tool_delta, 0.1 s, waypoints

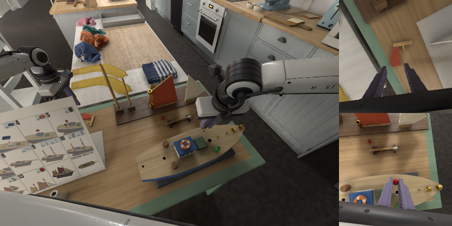R 132 417 286, -3 97 25, 99 0 12, 15. L -453 501 441, 1 100 0, 5 0 -100, 50. Base. Head 9 51. Camera 572, 0 77 63, 100 0 0

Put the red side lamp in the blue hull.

R497502513500500500496 L500500499 B500500500
